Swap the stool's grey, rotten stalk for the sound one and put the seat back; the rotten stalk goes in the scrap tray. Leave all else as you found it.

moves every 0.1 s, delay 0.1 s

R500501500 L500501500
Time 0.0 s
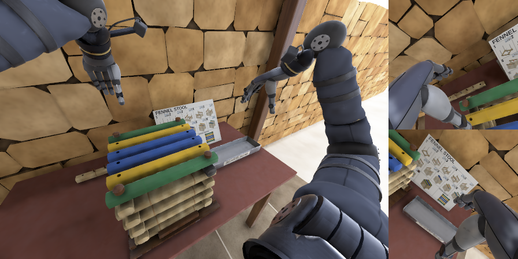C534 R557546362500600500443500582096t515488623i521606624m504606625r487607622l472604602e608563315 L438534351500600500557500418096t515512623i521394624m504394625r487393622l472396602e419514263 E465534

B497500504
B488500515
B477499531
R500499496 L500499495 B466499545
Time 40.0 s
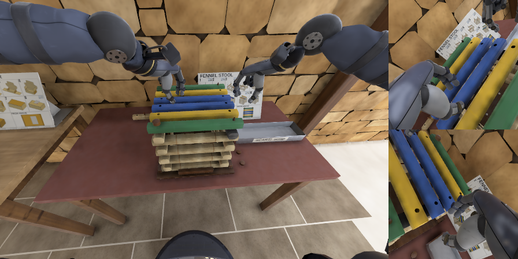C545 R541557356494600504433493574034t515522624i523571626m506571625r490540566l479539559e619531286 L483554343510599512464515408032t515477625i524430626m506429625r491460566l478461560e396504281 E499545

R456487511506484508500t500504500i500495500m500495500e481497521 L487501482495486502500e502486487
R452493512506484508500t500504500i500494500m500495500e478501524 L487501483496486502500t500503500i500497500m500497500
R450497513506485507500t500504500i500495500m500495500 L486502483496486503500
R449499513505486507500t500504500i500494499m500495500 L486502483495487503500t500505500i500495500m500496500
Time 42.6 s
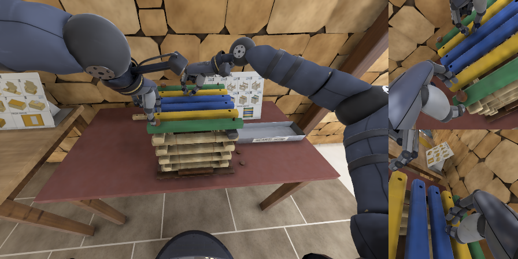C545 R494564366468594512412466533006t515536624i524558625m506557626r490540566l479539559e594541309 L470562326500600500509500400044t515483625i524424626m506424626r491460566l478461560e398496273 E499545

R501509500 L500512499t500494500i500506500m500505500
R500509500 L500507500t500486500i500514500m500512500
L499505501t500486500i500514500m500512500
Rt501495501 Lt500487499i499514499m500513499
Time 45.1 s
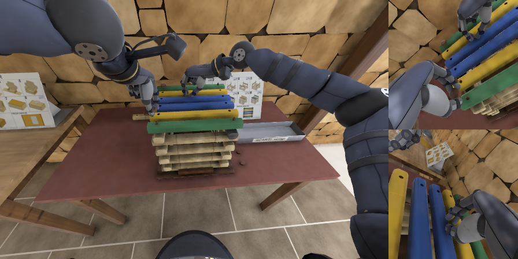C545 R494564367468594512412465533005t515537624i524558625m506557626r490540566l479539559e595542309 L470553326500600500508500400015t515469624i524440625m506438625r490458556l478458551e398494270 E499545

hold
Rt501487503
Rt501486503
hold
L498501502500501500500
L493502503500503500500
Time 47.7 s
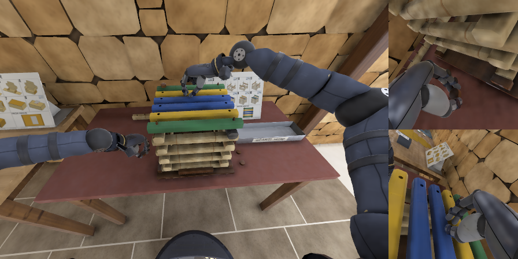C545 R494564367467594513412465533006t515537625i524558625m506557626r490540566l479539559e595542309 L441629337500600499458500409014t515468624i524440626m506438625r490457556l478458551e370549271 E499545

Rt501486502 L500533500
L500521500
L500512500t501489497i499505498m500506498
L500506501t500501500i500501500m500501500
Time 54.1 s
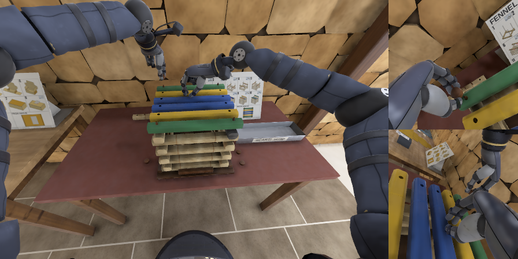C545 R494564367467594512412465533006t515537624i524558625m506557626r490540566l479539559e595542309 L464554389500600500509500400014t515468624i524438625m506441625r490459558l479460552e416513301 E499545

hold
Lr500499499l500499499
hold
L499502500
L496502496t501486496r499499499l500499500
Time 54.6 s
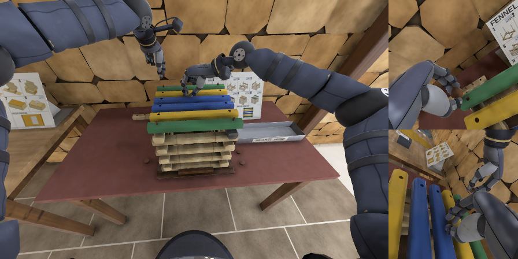C545 R494564367467594512412465533006t515537625i524558625m506557626r490540566l479539559e595542309 L464553388500600500509500400014t515468624i524438625m506441625r490458557l478459551e416513301 E499545

Rt500487502 L491502490
L482501479e475493484
L474501469e466492476
L469501463t501484495r500499500
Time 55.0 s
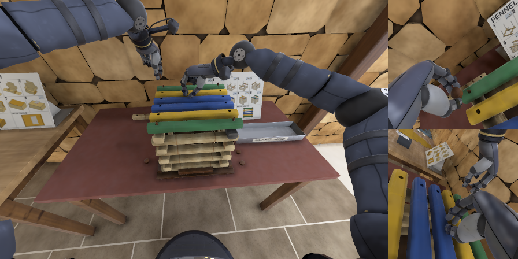C545 R494564367467594512412465533006t515537624i524558625m506557626r490540566l479539559e594542309 L459553381500600501509501400014t515469624i524438625m506441625r490458556l478458551e405511294 E499545

R500508500t500484502i500502500m500502499 L468502460t501482494i498511496m500507497
R500502500 L468503460t502480493i498512496m500508496
R500494501t500481502i500504500m500505500 L468505459t503479492i498513496m500509496
R501483503499502499500t500481501i500505500m500506500 L468509459e464510465
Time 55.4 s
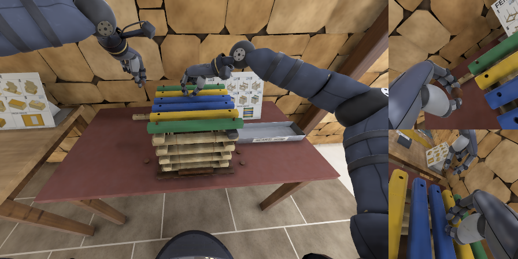C545 R494563366468594512412466533014t515531625i524559625m506559625r490540566l479539559e594541309 L445554364500600501509501400014t514468624i523438625m506441625r490457556l478458551e388513280 E499545

R501475506499505499500 L468514460e466514464
R501480508497511498500t500506499m500502500 L470521462e469520467
R501491510496516497500i500504500m500503500 L472528465
R501498512496518496500t500509499e493474496 L476537470
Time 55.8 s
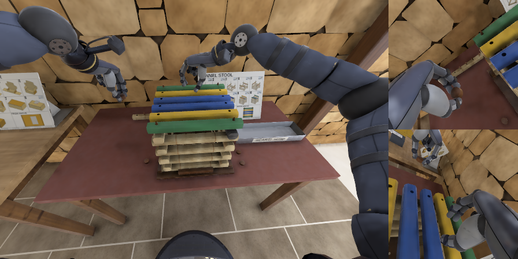C545 R495555369472595512416469544029t515520625i524564625m506564625r490540566l479539559e592533309 L432561347500600501509501400014t514468624i524438625m506441625r490457556l478458551e374522265 E499545

R503500514496518496500 L480543475t502483495i498512496m500507497
R503500515495518497500 L485548481t501486496i499510497m500505498
R503501514495518497500t500498500i500503500m500503500 L489551486499500500500
R503501514496518496500 L493553492t502485496
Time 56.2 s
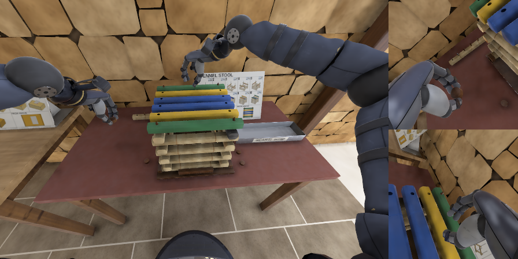C545 R496554375480597511429478567026t515526624i524567625m506567625r490540566l479539559e587524308 L424579337500600500509500400014t514469624i524438625m506441625r490457556l478458551e366535256 E499545

R503501514496518496500 L496554496i498509497
R502500515496518496500 L498554498
R502500515495519496500t500497500i500503500m500503500 L500554499t503484495m500506498e499519506
R502500514495518496500e475485501 L500554499t503482494i498511496m500507497
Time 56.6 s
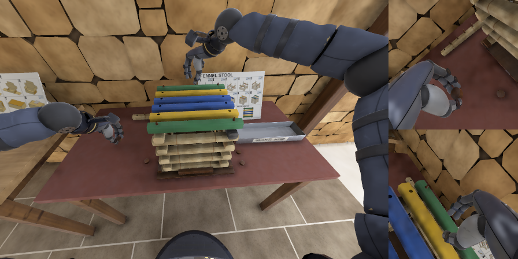C545 R497554381488599509449486585031t515524625i524570625m506570625r490540566l479539559e578518308 L423602335500600500509500400014t514469624i524439625m506440625r490457556l478458551e365543257 E499545

R503500514496518496500t500496500i500503500m500504500 L500554499t503479493i498512496m500508497
R503500514496518496500t500496500i500503500m500504500 L500553499t503478492i498513495m499508496
R502501514496518496500 L500552500e503520513
R502502513496517496500t500499500 L501544500e503521511
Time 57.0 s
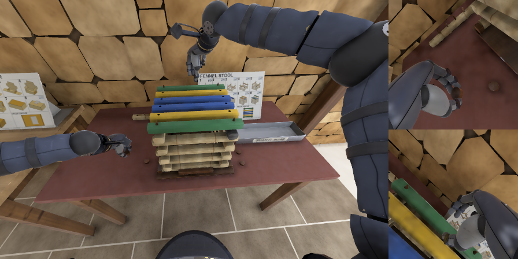C545 R499554387496600504474495596040t515519624i524574625m506575625r490540566l479539559e567515309 L423626335500600500509500400014t514468624i525439625m506441625r490457556l478458551e366550263 E499545

R501504510496515497500 L500535500500500500500e504516508
R501509506498509498500 L500523500t504482494i497511496m500507497
R501513504 L501514500t503489497i498507497m500504498
R502511502 L501508500t501496499i499503499m500501499
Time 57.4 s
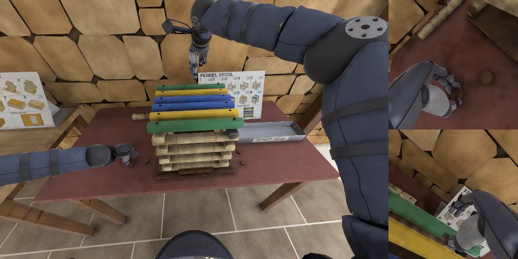C545 R500556391500600500491500600042t515519624i524575625m506575625r490540566l479539559e560515310 L423638335500600499509499400014t514468624i524438625m506441625r490457556l478458551e368554266 E499545

R501505501500500500500 L500504500t499500500i501500500m500499500
Lt499502500i501498500m500498500
Lt499503500i500497500m500497500
Lt500504500i500496500m500496500
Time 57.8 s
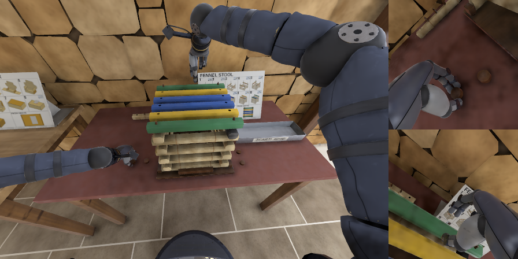C545 R499558392500600500491500600042t515519624i524575625m506575625r490540566l479539559e560516311 L423639335500600500509500400018t514470624i525436625m506438625r490457556l478458551e368554266 E499545

Lt500513500i500488500m500487500r500502503l501502503
Lt501514500i500487500r500501503l500501503
Lt501513500i499488500r500502506l500501504
Lt501503500i498493500l500501502
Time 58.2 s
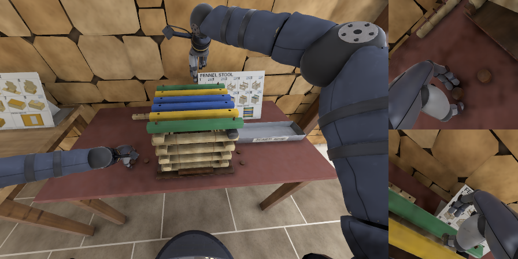C545 R499558392500600500491500600042t515519624i524575625m506575625r490540566l479539559e559516310 L423639335500600500509500400042t514483624i525424625m506426625r490458559l478459554e368554266 E499545

Lt501498500r500500502l500500502
L500501499t500496500r500500502l500500502
Li499500500r500500502
L500501499i500502500l500500502
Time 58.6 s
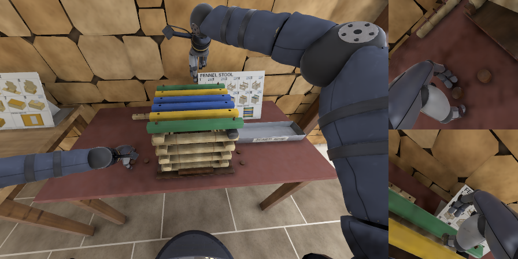C545 R499558392500600500491500600042t515519624i524575625m506575625r490540566l479539559e560516310 L423639335500600500509500400045t515483624i523420625m506425625r490459563l478460557e368554266 E499545

Li500503500r500500502
Lt500498500i501500500m500501500l501501502
Lt501489498i500504500m500505499r500500499l501501500
L500497500t502480496i500509499m500509498r500500497l501500498
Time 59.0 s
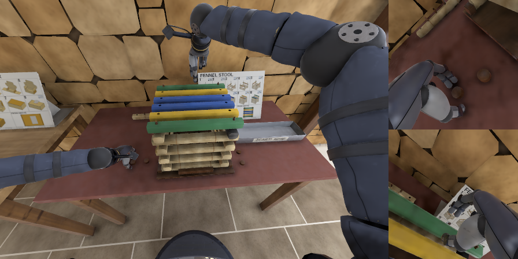C545 R499558392500600500491500600042t515519624i524575625m506575625r490540566l479539559e560516310 L423639334500600500509500400042t515481624i523421625m506426625r490459565l478460559e368554266 E499545

L500490500t500503500i501504500m500498500r500500501l501500501
L500478500t499510502r500500502
L501464499l500500502
L501453500m500498501l500500501
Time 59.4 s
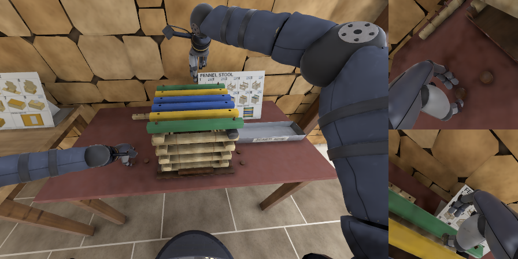C545 R500558392500600500491500600042t515519624i524575625m506575625r490540566l479539559e560516310 L423632334500600500509500400038t515479624i524426625m506426625r490459566l479461559e366552262 E499545

L500448500i500499500e495485485
L500446501e497485489
L500446501e498488491
L500447500e499488493
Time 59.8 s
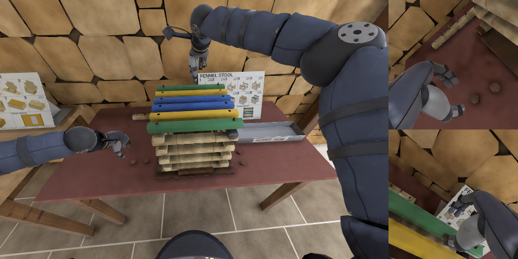C545 R499559392500600500491500600042t515519624i524575625m506575625r490540566l479539559e560516311 L423610335500600500509500400042t515482625i524425625m506425625r490459566l479461560e365547257 E499545

L501447500500500500500e500488496
L502446503e502484501
L504447508
L509448514
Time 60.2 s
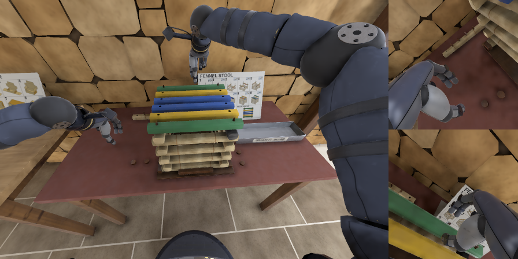C545 R500558392500600500491500600042t515519624i524575625m506575625r490540566l479539559e560516311 L423586335500600500509500400042t515482625i524425625m506425625r490459566l479461560e366540257 E499545

L514451519
L518455525500500497500
L521461530501500491500
L524469535501500486500e516484523
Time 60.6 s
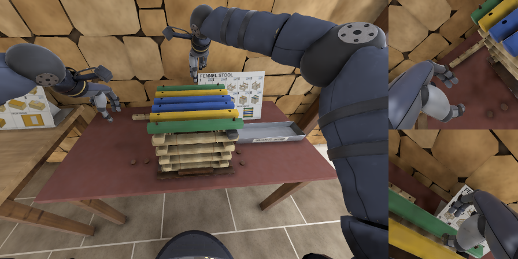C545 R499558392500600500491500600042t515519624i524575625m506575625r490540566l479539559e560516310 L430565344504600500509500400042t515482625i524425625m506425625r490459566l479461560e371531267 E499545

L526478539502500484500e517488524
L528486543502500483500e518494527
L529493544502500484500e519499529
L530498545502500485500e521502530
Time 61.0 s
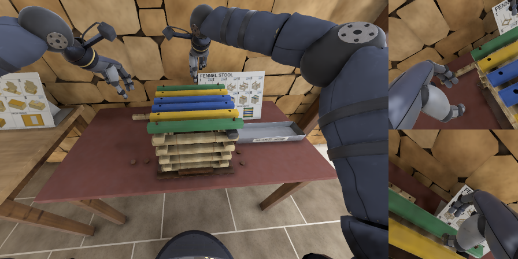C545 R499558392500600500491500600042t515519624i524575625m506575625r490540566l479539559e560516311 L442555362527596501508499400042t515482625i524425625m506425625r490459566l479461560e380527279 E499545

L530501544502499486500e522504529
L529503543502499486500e523507529
L527505541502500486500e522511527
L521510532502500489500e517511520
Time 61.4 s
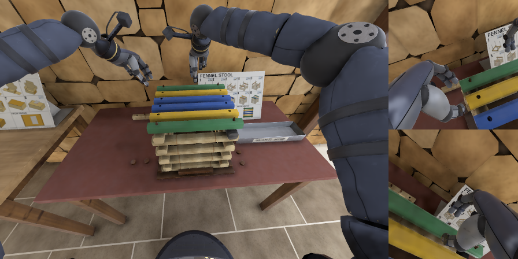C545 R499558392500600500491500600042t515519624i524575625m506575625r490540566l479539559e560516310 L456555381546589503508499400042t515482625i524425625m506425625r490459566l479461560e390530292 E499545

L512513518e510509512
R500501499 L505512507e504505505
L501506502
L500503500500499500500
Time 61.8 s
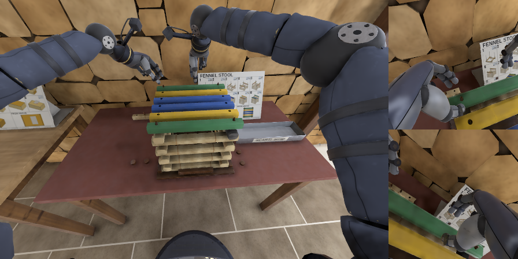C545 R499558391500600500491500600042t515519624i524575625m506575625r490540566l479539559e560516310 L461559388553585504508500400042t515482625i524425625m506425625r490459566l479461560e393532295 E499545

hold
hold
R501507500 L500506500
R501513499 L500513499
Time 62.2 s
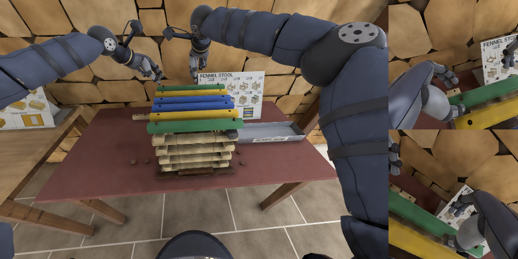C545 R500558392500600500491500600042t515519624i524575625m506575625r490540566l479539559e560516311 L461559388553585505509500400042t515482625i524425625m506425625r490459566l479461560e393532295 E499545

R501521499 L500521499
R500525500 L500525500
R500522501e502505502 L500522500
R500515500t500505500i500496500m500496500 L500514500t500495500i500504500m500504500
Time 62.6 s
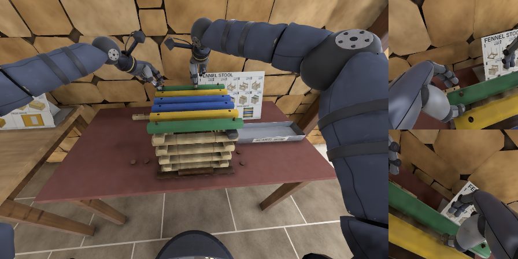C545 R500567391500600500491500600041t515519624i524575625m506575625r490540566l479539559e562519312 L461568388553585504509500400041t515481625i524425625m506425625r490459566l479461560e391536295 E499545

R500507499t500512500i500489500m500489500 L500508499t500488500i500511500m500512500
Rt500512500i500489500m500489500 L500505499t500488500i500512500m500512500
R501501500t500498500i500494500m500492500 Lt500497500i500506500m500506500
Rt501509497i499497498m500498498r500500499 Lt501490497i499502499m500503498r500500499l500500499
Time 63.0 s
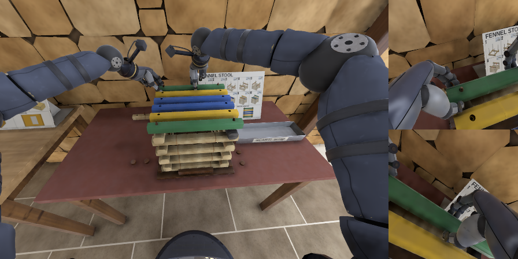C545 R500570392500600500491500600030t515524626i524569626m507569626r490540566l479539559e562520312 L461570388553585505509500400030t515476626i525432626m506431627r490459566l479461560e391537296 E499545

Rt502520494i499495498m499496497r500500497l500500498 Lt501481494i498505498m500506496r500500497l500500497
Rt502527492i499492497m499493496 Lt502474491i498508497m500509495
R500501500t502524493i499490497m499491496r500500497l501500497 L500502500t501477493i498510497r500500497l501500497
Ri498488497m500489496r500500497 L500501500t501477493i499513497m499513496r500500497l501499498
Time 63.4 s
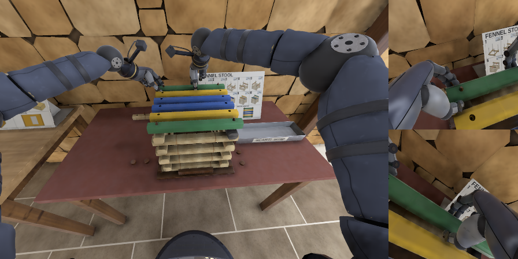C545 R500570391500600500491500600029t515526624i524570625m506570625r490540564l479539557e562520312 L461570388552585505509500400028t516474624i524430625m507430625r490459563l479461557e391537296 E499545

R500497501r500500497l501500498 L500497500l501499498
R500492500r500500497l500500498 L500492500r500500497l500500498
R500483500 L500484500
R500476499r500500497l500500498 L500478500i498512497r500499497l500500498
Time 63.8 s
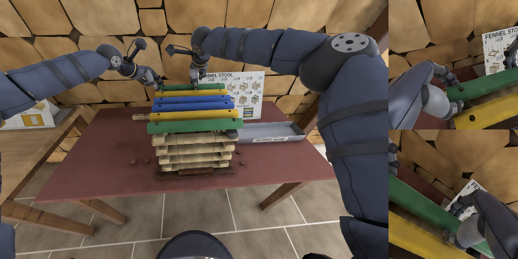C545 R500568391500600500491500600029t515526624i523569625m507569625r490540560l479539554e562519311 L461568388553585504509500400028t515474624i524431625m506431626r490460560l479460554e391536295 E499545

R500472499 L500473500
R500473500r500501498l500501498 L500472500r500499498l500499498e504485498
R500479500 L500478500e504488499
R500487499 L500486499
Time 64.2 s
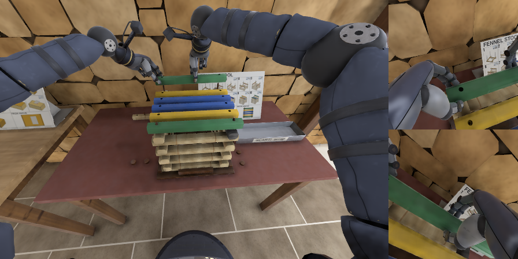C545 R500556391500600500491500600029t515526624i523569625m507569625r490540558l479540552e559515310 L461556388553585505509500400028t515474624i524431625m506431626r490459557l478459552e393531295 E499545

R500494500r499501499l500501499 Lr500499499l500499499
L500499500
hold
Rr500501499
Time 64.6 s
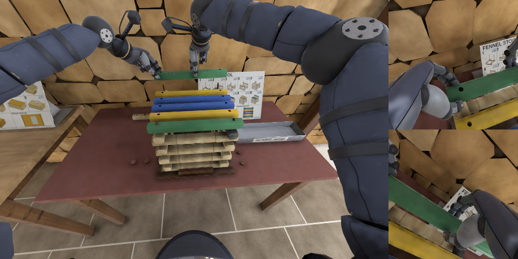C545 R500553391500600500491500600029t515526624i523569625m507569625r490541557l478541551e559515310 L461554388552585505509500400028t515474624i524431625m506431626r490458556l478458551e393530295 E499545

Lt501482495i499509498m500509497
Lt500494499i500503499m500503499
L499501500t500501500i500499500m500499500
Lt500502500i500498500m500498500
R502501499 L497501500t500503500i500497500m500497500
R508501498 L492500499t500504500i500496500m500496500
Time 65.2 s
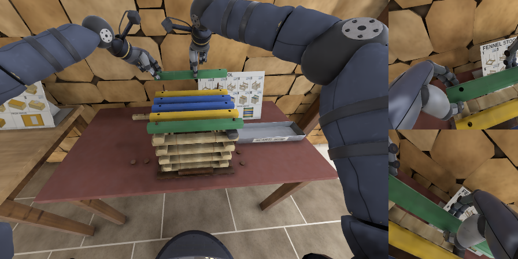C545 R500554391500600500491500600029t515526624i523569625m507569625r490542556l478541551e559515310 L460554388552585504509500400034t515477625i524428626m506428626r490458556l478458551e393530295 E499545

R516500495e516494496 L486500498t500511500i500489500m500489500r500500503l501502502
R528499490e530491492 L481500493t500511500r500501504l500501503
R541499486e543492489 L480500487t500502500i500499500m500499500r500502507l501502506
R549500484e549495486 L488501481t500499500i500502500m500502500
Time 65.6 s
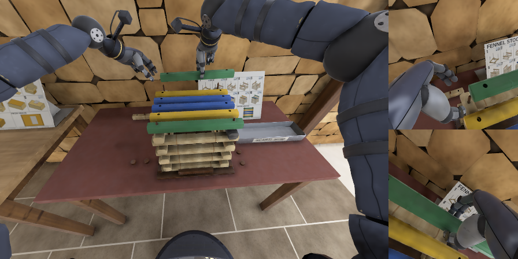C545 R512553388500600500491500600029t515526624i523569625m507569625r490542556l478541551e572512307 L453554385553585505509500400053t515487625i524419626m506419626r490459561l478460555e388532291 E499545

R553500483e549498483 L498503477t500495500i500504500m500504500r500501505l501501505
R554500483e548500480 L504505477t500495499m500502499
R554501483e546503478 L508506480t500489498i499505499m500505498r499500500l500500501
R553501483e543505477 L515508488t500497499i500503499m500503499r500500501
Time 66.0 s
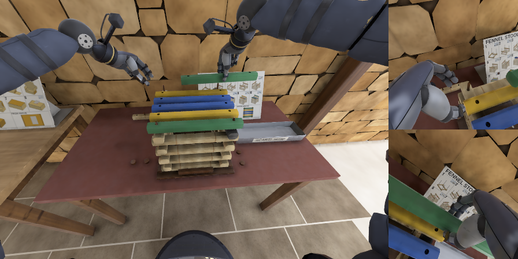C545 R535553381500600501491499600029t515526624i523569625m507569625r490542556l478541551e593512298 L454555376552585505509500400040t515479624i524424625m506424625r490460565l479461559e383532286 E499545

R552501483e540507476 L519509496t501490499i500506499m500506499r500499498l500500498
R553500484e538509475 L520508501t500505501i500499501m500499501r500500501l500500501
R554500484e536511474 L516506502l500500501
R553499484e533512473 L509504500
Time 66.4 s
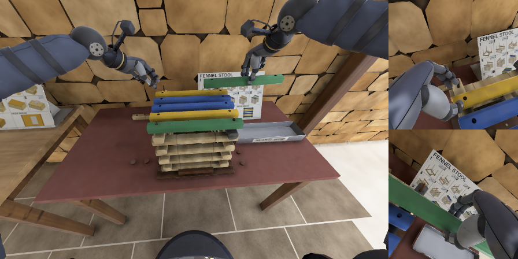C545 R558553373500600500491500600029t515526624i523569625m507569625r490542556l478541551e611516287 L461559375552585504509500400038t515479624i523425626m506425625r490460566l479461559e385532288 E499545

R552500483e530514472
R552500483e527515473
R552499484e524515474
R553501485e522516474
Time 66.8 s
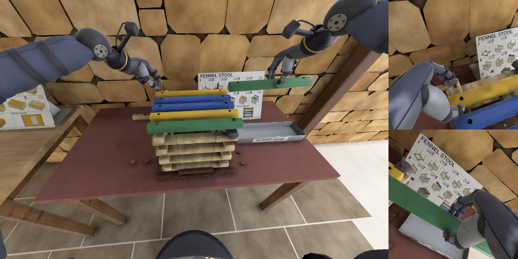C545 R581553367500600500491500600029t515526624i523569625m507569625r490542556l478541551e623523275 L462559375553585505509500400042t515481624i523425626m506425625r490460566l479461560e386532289 E499545

R553504484
R552511484 L500501500
R549520485
R541532487
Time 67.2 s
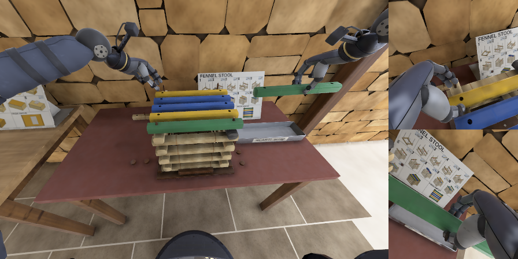C545 R603557360500600500491500600029t515526624i523569625m507569625r490542556l478541551e632532264 L462559375553585505509500400042t515481624i523425626m506425625r490460566l479461560e386532289 E499545

R532541490
R521549494
R511554496
R504556498t501522493i500489497r500501500e504513491
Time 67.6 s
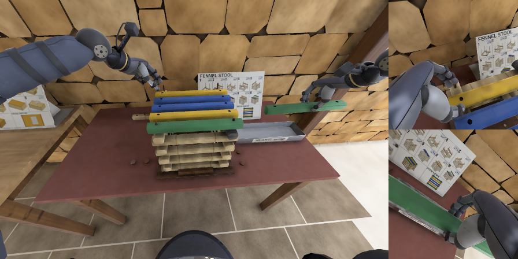C545 R613578357500600500491500600029t515526624i523569625m507569625r490542556l478541551e636542257 L462559375552585504509500400042t515481624i523425626m506425625r490460566l479461560e385532289 E499545

R501556500e502508495
R499555501
R498555501
R499555501
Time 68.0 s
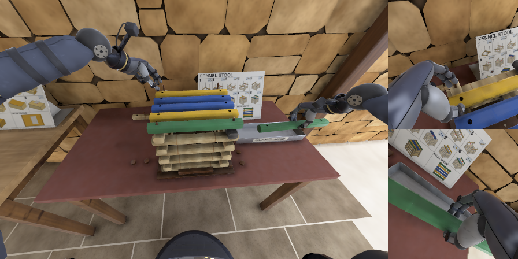C545 R613601357500600500491500600029t514526624i524569625m507569625r490543556l478541551e636546256 L462559375552585505509500400042t515482624i523425626m506425625r490460566l479461560e386532289 E499545

R500555500
R499555499
R499553499e498512511
R500545499e498512511
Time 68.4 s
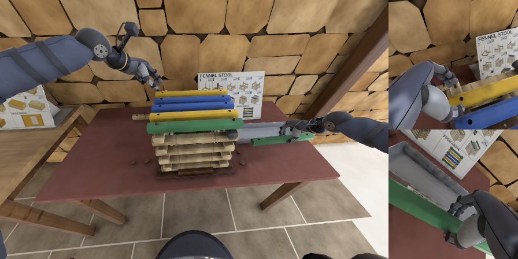C545 R613625357500600500491500600029t514526624i524569625m507569625r490543556l478541551e635549260 L462559375552585505509500400042t515482624i523425626m506425625r490460566l479461560e386531289 E499545

R500534499
R501523499
R500515499t502517496i499492499m499492498
R500508500t501506499i500497500m500497500
